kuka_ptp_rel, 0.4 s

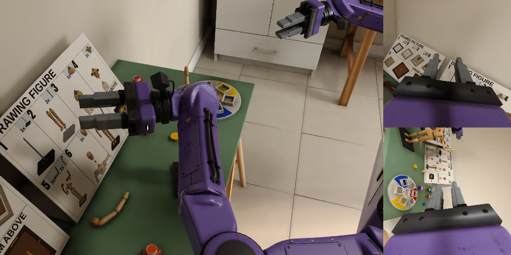R joints 124 107 64 120 -9 -52 32, 466 -302 269, 54 84 -8, 1 9 100, 23. L joints 99 43 88 102 -41 124 52, 654 287 342, 75 66 9, 64 -75 15, 40. Torso joints 606. Base. Camera 241 639 807, 34 -62 -71, -88 -48 0

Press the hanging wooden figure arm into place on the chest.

R: PTP_REL {A1 0.02, A2 -0.03, A3 0.12, A4 -0.01, A5 -0.03, A6 -0.03, A7 0.17}
L: PTP_REL {A1 -2.38, A2 -2.01, A3 3.64, A4 -6.79, A5 8.09, A6 5.92, A7 -2.62}
SET_torso({t1 -0.8})
